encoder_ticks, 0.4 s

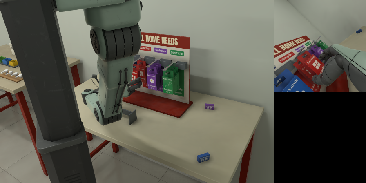R joints -96 25 56 89 103 1, 281 551 917, 86 51 -4, 51 -85 14, 54, tips 20 17 149, 30 92 150, 8 88 150, -13 52 68. Torso joints 617. Base. Camera -78 -659 1522, 26 84 -47, 94 -34 -9
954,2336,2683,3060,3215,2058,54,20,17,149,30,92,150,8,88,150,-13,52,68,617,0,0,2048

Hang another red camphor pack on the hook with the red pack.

964,2347,2665,3060,3205,2065,39,22,34,147,30,84,149,7,80,148,-13,52,68,617,0,0,2048
